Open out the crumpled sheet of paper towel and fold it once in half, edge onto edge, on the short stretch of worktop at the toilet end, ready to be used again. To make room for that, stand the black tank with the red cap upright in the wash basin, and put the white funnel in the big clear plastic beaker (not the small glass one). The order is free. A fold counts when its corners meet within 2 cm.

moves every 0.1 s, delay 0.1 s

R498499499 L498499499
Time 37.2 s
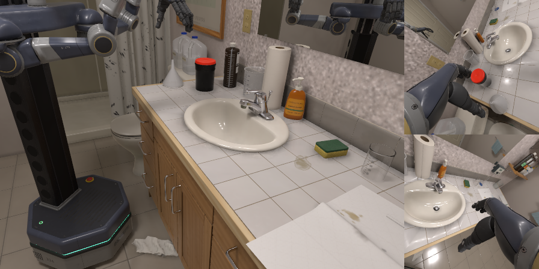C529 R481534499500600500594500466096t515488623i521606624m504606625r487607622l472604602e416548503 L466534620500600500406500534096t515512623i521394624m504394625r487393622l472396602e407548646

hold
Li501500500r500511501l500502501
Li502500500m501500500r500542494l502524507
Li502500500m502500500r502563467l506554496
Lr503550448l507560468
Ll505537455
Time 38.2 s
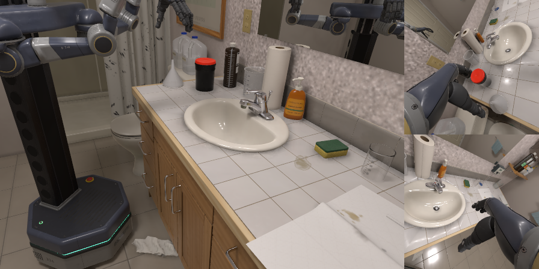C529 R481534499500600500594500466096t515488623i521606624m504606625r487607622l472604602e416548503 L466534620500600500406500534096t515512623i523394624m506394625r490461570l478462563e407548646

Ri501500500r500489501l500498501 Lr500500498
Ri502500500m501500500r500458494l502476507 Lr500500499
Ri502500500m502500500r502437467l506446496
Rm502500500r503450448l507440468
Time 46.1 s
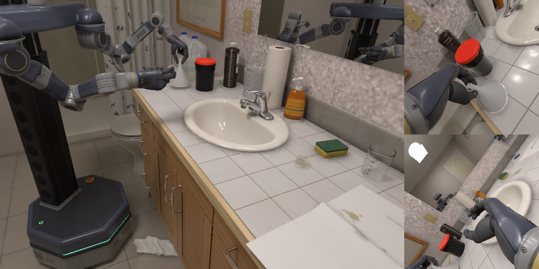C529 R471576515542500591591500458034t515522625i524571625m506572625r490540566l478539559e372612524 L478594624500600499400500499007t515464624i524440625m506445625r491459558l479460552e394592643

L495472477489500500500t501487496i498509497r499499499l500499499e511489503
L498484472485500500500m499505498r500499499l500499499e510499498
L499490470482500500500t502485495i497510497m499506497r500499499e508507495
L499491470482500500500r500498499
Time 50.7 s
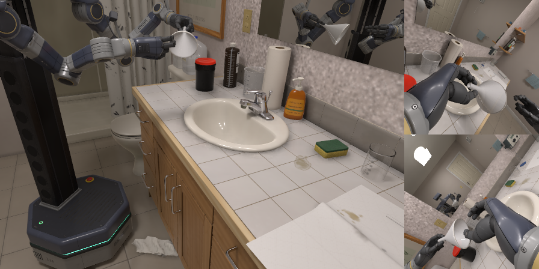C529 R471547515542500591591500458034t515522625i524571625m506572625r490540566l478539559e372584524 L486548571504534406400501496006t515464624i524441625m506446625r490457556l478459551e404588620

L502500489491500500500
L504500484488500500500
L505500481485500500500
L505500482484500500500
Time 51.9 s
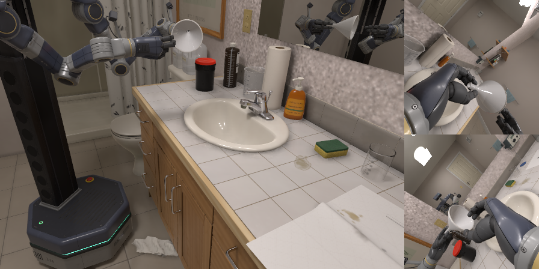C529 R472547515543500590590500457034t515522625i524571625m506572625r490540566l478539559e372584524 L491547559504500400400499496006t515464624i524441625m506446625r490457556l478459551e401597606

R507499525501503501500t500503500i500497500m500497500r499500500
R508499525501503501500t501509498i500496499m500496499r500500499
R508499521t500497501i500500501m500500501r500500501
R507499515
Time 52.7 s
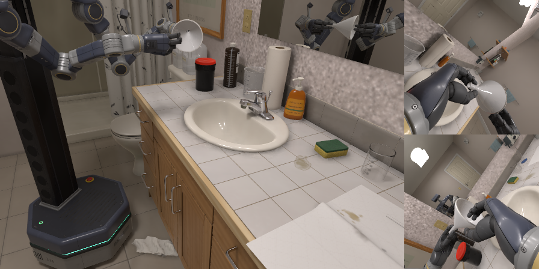C529 R477547530547499588588502453028t515526625i524568626m506569626r490540567l478539559e367581530 L491547559504500400400500496006t515464624i524441625m506445625r490457556l478459551e401597606

Rt500506500m500494500
Rt500506500i500493500m500494500 Lt503487496i498511496
Rt500505500i500493500m500494500 Lt503490497i498509497m501501500
Rt500505500i500493500m500494500
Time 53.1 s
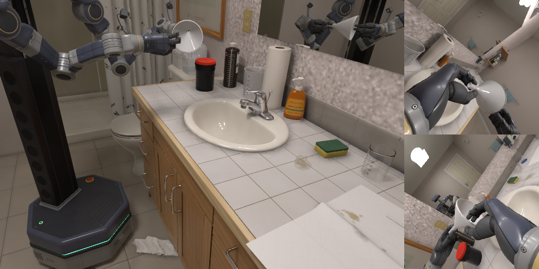C529 R477547530547499588588502453015t515531625i524561626m506562626r490540567l478539559e367581530 L491547559504500400400500496006t515464624i524441625m506445625r490457556l478459551e401597606

Rt500505499i500493499m500494499 Lt502490497
Rt500505499i500493499m500494499
Rt500505500m500494500
Rm500495500
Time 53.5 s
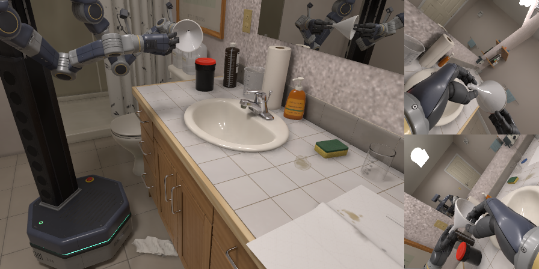C529 R477547530547499588588502453002t515537624i524553626m506555625r490540567l478539559e367581530 L491547559504500400400500496007t516465624i524440626m507445625r490457556l478459551e401597606

Rt500504499i499497499m500499499r500500499
Rt501515494i498493497m500495496r500500497l501500498
Rt503524488i496488494m499490493 Lt502488496i498510496m500502499
Rt503525488i496487494m499489493r500500497l501501497
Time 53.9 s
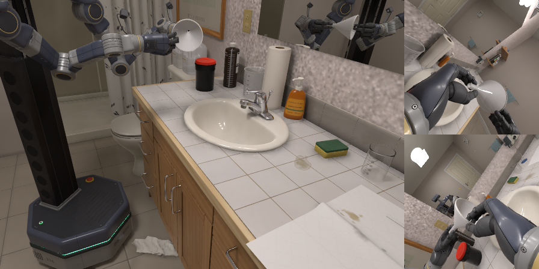C529 R477547530547499588588502453000t515539624i524552625m506553625r490540565l479539558e367581530 L491547559504500400400500496007t516465624i524440626m507445626r490457556l478459551e401597606

Rt503525488i497485494m499487493r500500497 Li498511496
Rm499488494r500500497l501500498
Rr500500497l500500498 Lt502487496
Ri493488494r500500497l500500498 Lm500503499
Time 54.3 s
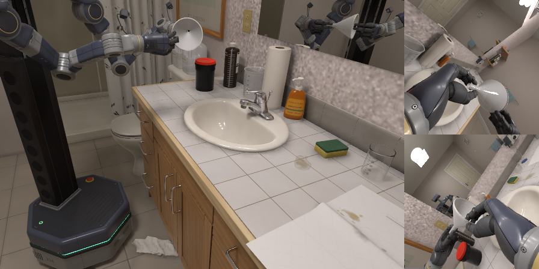C529 R477547530547499588588502453000t515539624i527550625m505553625r490540561l479540555e367581530 L491547559504500400400500496007t515464624i524441625m507445625r490457556l478459551e401597606

hold
Rt506526488i494488494r500501497l500501498
Lt502490497i498508497m500502499
Lt500497499i499503499m500501500
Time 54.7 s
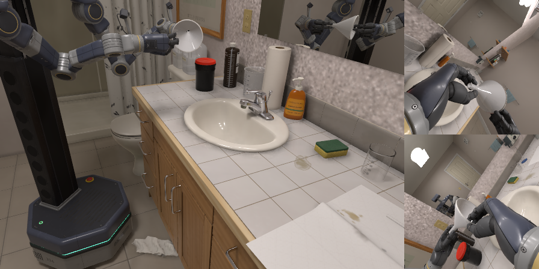C529 R477547530547499588588502453000t513540623i521551625m503553625r490540558l479540553e367580530 L491547559504500400400500496007t515465624i524441625m507445625r490457556l478459551e401597606

Ri498485494r500501499l500501499 Lt500501500i500499500m500499500
Lt500502500i500498500m500497500
Lt500503500i500497500m500496500
Rt504524489i502482492r499501499l500500499 Lt500504500i500496500m500495500
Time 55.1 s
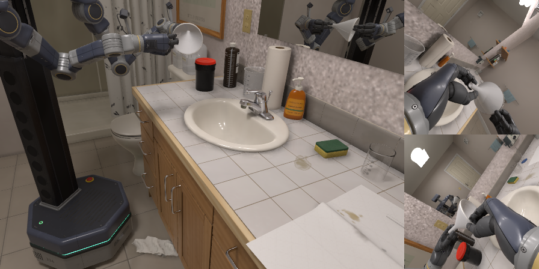C529 R477547530547499588588502453000t515540623i517553626m503551624r490541557l478542551e367581530 L491547559504500400400500496011t515467624i525438626m506443625r490457556l478459551e401597606

Lt500511500i500489500m500484500r500502504l500500503
Li500492500m500484500r500501503l500501503
Rt500524489i498483492m502491495r500501500 Li499495500m500491500r500502507l501502506
Lt500502500r500501504l500501503
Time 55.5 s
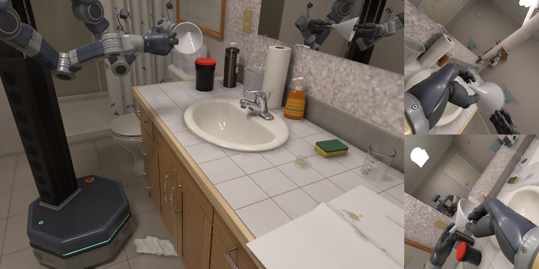C529 R477547530547499588588502453000t517540623i523552626m503550624r490542556l478542551e367581530 L491547559504500400400500496033t515477624i524429626m507428625r490458559l478459554e401597606

R499499498 L498499501m500502500r500500504l500500503
R499500490499499499500t500526488i494487494 L497495509r500500502l500500502
R500500482497498498500e512502493 L494489517r500500502
R503500484493496495500 L487476518r500500502
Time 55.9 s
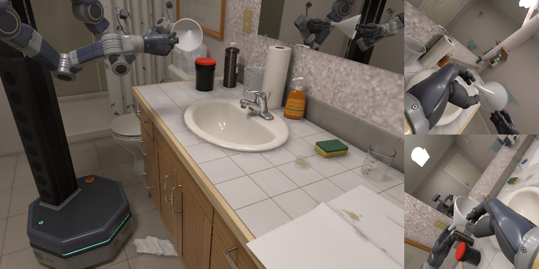C529 R477547527546500589589500454000t516539624i523551625m506552625r490543556l478542551e368581529 L490546562504500400400500496034t515478624i524429626m506429625r490459564l478460558e401597606

R506501491489494493500 L481464515501500499500r500500502l501500501e505488520
R506502496487492492500i498484492 L481463510506501496500r500501501e509483525
R506501498486492492500 L484469505511501494500e512480525
R507501499486492492500i497485493 L491482499514501492500l500500501
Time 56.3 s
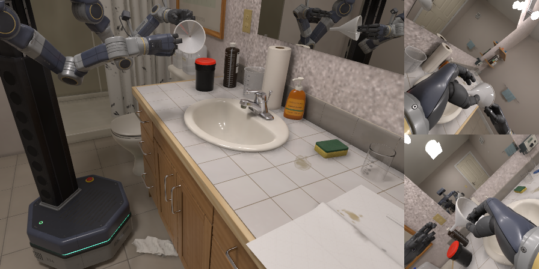C529 R480548524537511592592484465000t515539624i525551625m506552625r490543556l478542551e376583523 L483532568504506400400503497034t515478624i524429626m506429625r490460566l479460559e403592615

R508501500487492492500i495489495m499488493 L498495494515501491500
R508501500487492492500 L501502491516501490500
R507501500486492492500 L501503490516502490500
R507501500486492491500i495487494 L500503490516502491500
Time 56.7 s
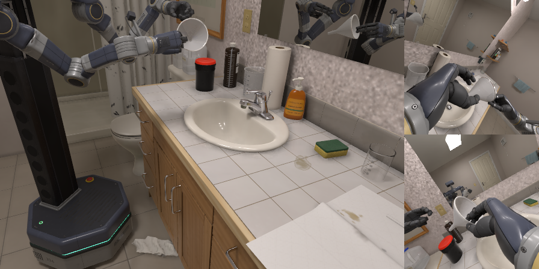C529 R484550524528526592592466481000t515540624i525550625m506553625r490543556l478542551e385582517 L483531566505529404401517500034t515478624i524429626m507429625r490460566l479461560e408585621

R507500501486492491500 L500503491516501491500
R506501501486492492500 L501503491516500491500e507488509
R506501500487492492500 L501503490516501491500e507487509
R507501500487492492500 L501503490516501491500
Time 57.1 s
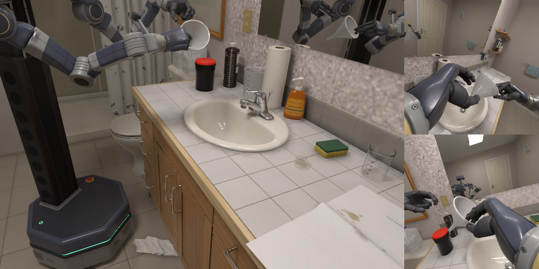C529 R487551525521543588588453502000t515539624i527549625m506553625r490543556l478542551e393579511 L484534562508551414405529508034t515478624i524429626m507429625r490460566l479461560e412580624

R507501501486492492500 L500503490516501490500
R507501501486492492500 L500504490516501490500
R506500501486492492500t503525488 L500504490516501491500
R506501502486492492500 L500504490516501491500
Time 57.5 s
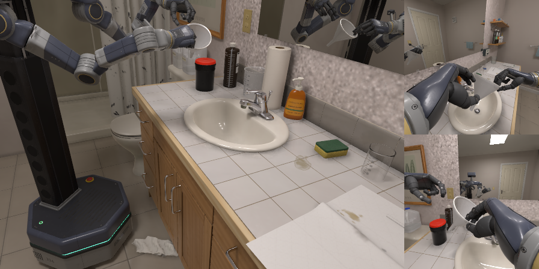C529 R491553525517558580580445524000t514539624i527549625m506553625r490543556l478542551e400575506 L486537559515569429410539518034t515478624i524429626m507429625r490460566l479461560e415575627

R506501502487491492500 L500504490516501491500
R506501501487492492500 L500504490516501491500e509486505
R506501501486492492500t504526489i493487494 L500504489516501491500e509485505
R506501502486492491500 L500504489516501491500e509486504
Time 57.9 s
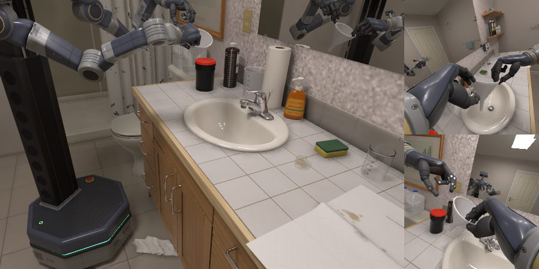C529 R494554526515572568568443545000t515539624i527549625m506553625r490543556l478542551e406570501 L487539555524582448415544530034t515478624i524429626m507429625r490460566l479461560e419570629

R506501502486492491500 L500504490516501491500
R506501501486492492500 L500504490515501491500
R506501502487492492500t505527487i492487493 L499504491513501492500
R505501502488492492500 L499503493510501494500
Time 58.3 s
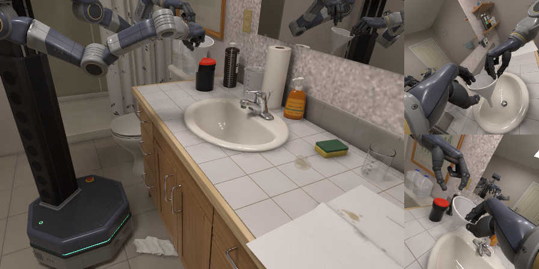C529 R498556526518583553554447565000t515539624i527549625m506553625r490543556l478542551e411564497 L488542552535588468422546542034t515478624i524429626m507429625r490460566l479461560e423564630

R504501501489493493500 L499502496507500496500
R503501501491495495500 L499500498504500498500
R501500501494497497500 L498499498
R500499500497499498500 L498499499
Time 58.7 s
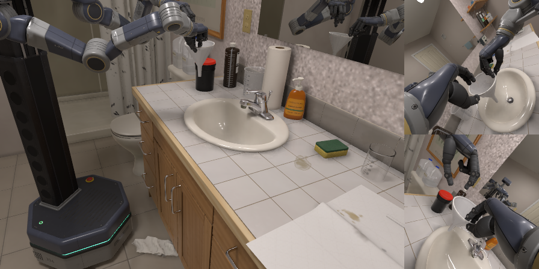C529 R500557527521588542542453578000t515539624i527549624m506553625r490543556l478542551e414559494 L488543551539589476424546547034t515478624i524429626m507429625r490460566l479461560e425561630

hold
Rt506526488i492486493
hold
L499501499500500499500t500497500i500503500m500503500
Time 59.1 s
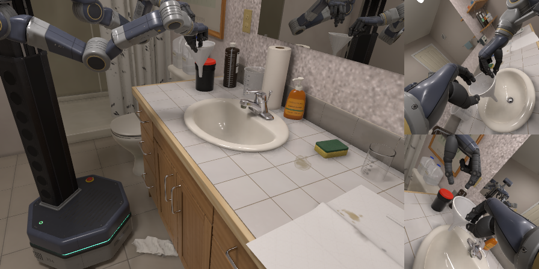C529 R500557527522589540541454579000t515539624i526549625m506553625r490543556l478542551e414559494 L488543551539589476424546547034t515478624i524429626m507429625r490460566l479461560e425561630

L499509497502500498500t500493499i500504499m500504499l500500499
L499518494503500496500t500498500i500503500m500502500l500501500
L501522493503500496500t501491498i500505499m500504499r500500499l500500499
L503522493503500498500t500501500i500500501m500500501r500500501l501500500e494514496
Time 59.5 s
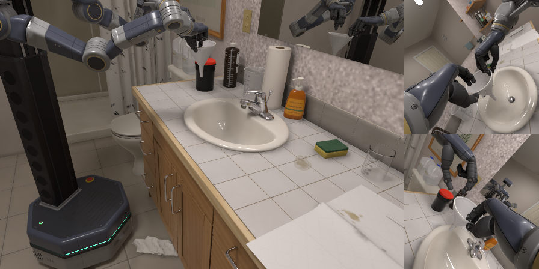C529 R500557527522589541542454579000t515539624i525550625m506553625r490543556l478542551e414559494 L489548549542588479426547548026t515473624i524432625m506432625r490460566l478461559e424565629

L505519495502500499500i500499500m500499500r500500501e495510497
L505515496l500500501e495509497
L503508497
hold
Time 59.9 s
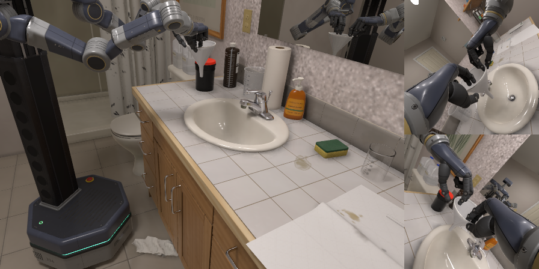C529 R500557527522589541542454578000t515539624i525550625m506553625r490543556l478542551e414559494 L491556548543588480427547549027t515474624i524432625m507432625r490460566l479461560e421570627

hold
Lt500496500i500503500m500504500
L498499500i500504500
Lt500496500i500504500m500504500
Lt500497500i500504500m500504500
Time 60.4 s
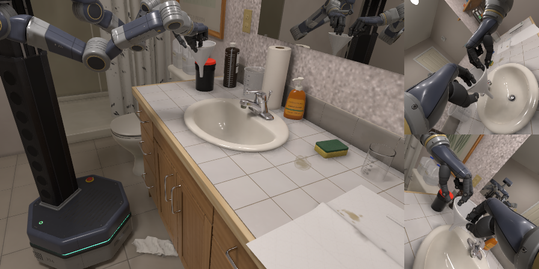C529 R500557527522589541542454578000t515539624i525550625m506553625r490543556l478542551e414559494 L492557548543588480427547549022t515471624i524434625m507435625r490460567l478461560e421570627

Lt500497500i500504500m500504500
Lt500497500i500504500m500505500
Lt500497500i500505500m500505500
Lt500497500i500505500m500505500
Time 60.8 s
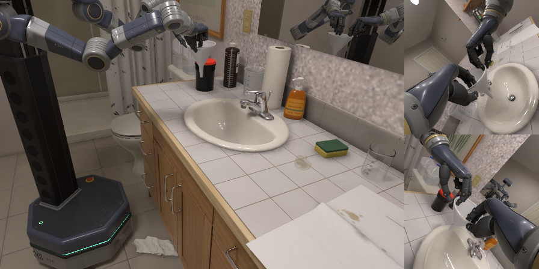C529 R500557527522589541542454578000t515539624i525550625m506553625r490543556l478542551e414559494 L492557548543588480427547549013t515468624i524439625m506439625r490460567l478461560e421570627

Lt500497500i500505500m500505500
Lt500497500i500501500m500505500
Lt500497501i500499500m500503500
Rt507526488i494484492 Lt500496501m500499500
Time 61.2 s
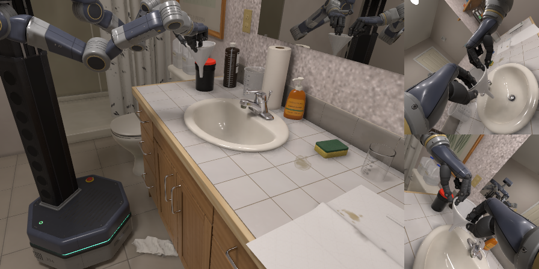C529 R500557527521589541541454579000t515539624i525550625m506553625r490543556l478542551e414559494 L492557548543588480427547549005t515464624i524443626m507445626r490460567l478461560e421570627

Lt500496500
Li500502499m500502499
Lt500491496i499506498m499507497r500500498l501500499
Lt501486494i498508497m499510495r500500497l501500497
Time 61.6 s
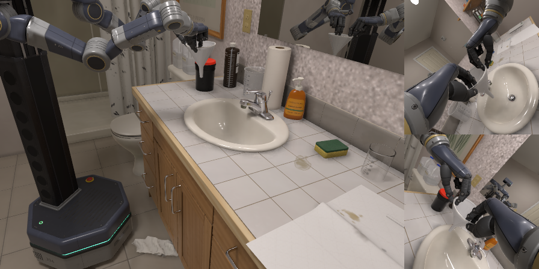C529 R500557527522589541542454579000t515539624i525550625m506553625r490543556l478542551e414559494 L492557548543588480427547549002t516461625i524442625m507444626r490460566l478461560e421570627

Lt502481492i498510497m499512495r500500497
Lm499511495r500500497l501500497
Lt502481492r500500497
Li498509496m498511494r500500497l500500498
Lt502480491r500500497l500500498
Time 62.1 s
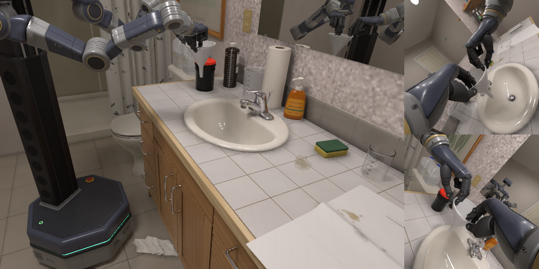C529 R500557527522589541541454579000t515539624i525550625m506553625r490543556l478542551e414559494 L492557548543588480427547549000t516459624i524444625m506446626r490460562l479461556e421570627

Lt502479491i498510496m499512494r500500497l500500498
Lt503477490i498511496m500513493r500499497l500499498
Rt505520492i495487494m499490495 Lt503476489i498511495l500499498
Rt502507498i498496498m500497498 Li498512495m499514492l500499498
Rt500499500i500501500m500501500 Lr499499499
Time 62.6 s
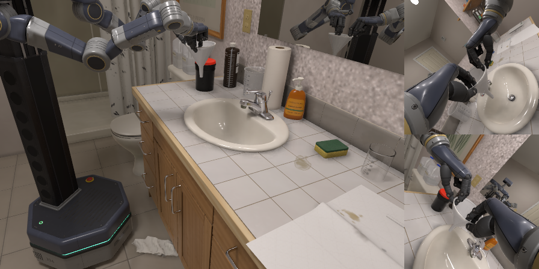C529 R500557527522589541542454579000t515539624i525550625m506553625r490543556l478542551e414559494 L492557548543588480427547549000t515459624i523444625m506446626r491460558l479460553e421570627

Rt500498500i499502500m500502500 Lt503475488m500515492l500499499
Rt500496500i500502500m500502500 Lr500499499
Rt500496500i500503500m500503500
Rt500489500i500515499m500513499r500499502l501499504
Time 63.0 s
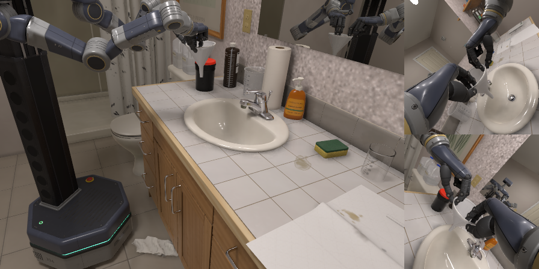C529 R500557527522589541542454578003t515537624i525553625m506556626r490543556l478542551e414559494 L492557548543588480427547549000t515459624i524445625m505446625r490459557l478459551e421570627

Rt500489500i501516500m500513499r500498506l500499503 Lt502475488r499498499
Ri499512500r500499504l501498505
Ri498505500l500499503
Ri498501500r500500502
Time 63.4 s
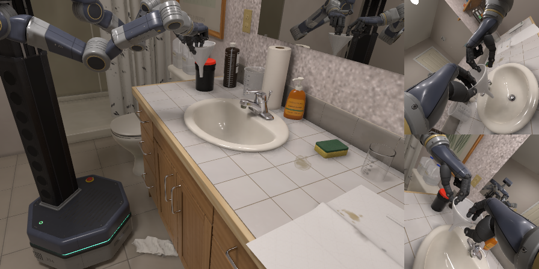C529 R500557527522589541542454578028t515525624i526568625m506569625r490541561l478540554e414559494 L492557548543588481427547549000t515459624i524445625m506446625r490457556l478458551e421570627

Rl500500502
R498498499r500500502
R496490495r500500502l501500502
R492481490r500500502
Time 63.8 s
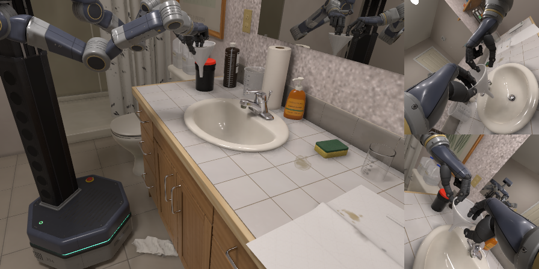C529 R500556527521589541542454579030t515524624i524569625m506570625r490541563l478539558e414558494 L492557548543588480427547549000t515459624i524445625m506446625r490457556l478458551e421570627

R485479482499501501500r500500502l500500502
R477483475498503502500l500500501e500503498 L499498501
R469494470496505503500r500499501e495513499 L504495508
R464504469495505504500r500499501e491520498 L509491518
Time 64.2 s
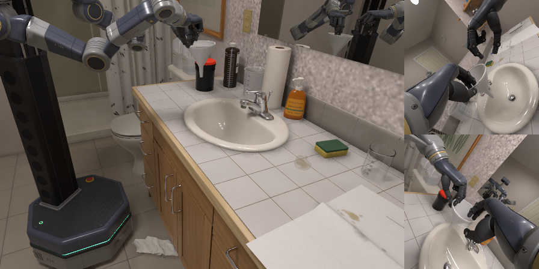C529 R493549518522590538545456578030t515524624i524569625m506570625r490541565l478539559e415558493 L492556548543588480427547549000t515459624i524445625m506446626r490457556l478458551e421570627

R463509469495506504500 L515487529
R463511468495506505500 L521485536
R463511468495506505500 L527486538499497500500
R463511468495506505500 L533489536499494501500e504487506
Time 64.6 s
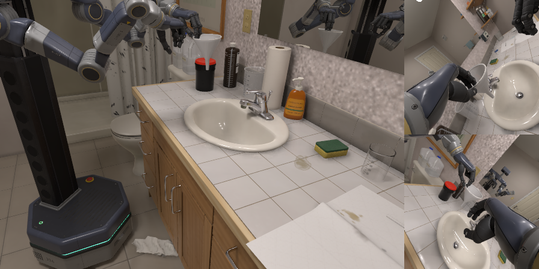C529 R478553503519594529555465576030t515524624i524569625m506570625r490540566l478539559e411568491 L500551562543588481426547549000t515459624i524445625m506446626r490457556l478458551e419567631

R463511467494506505500e491518480 L539493530500492501500e511485502
R463510466494506505500e487523454 L543498525500489502500e516486496
R463510466495506505500e480525436 L545501521499487502500e519487492
R463512467495506506500e475520434 L546503518499486502500e522487489
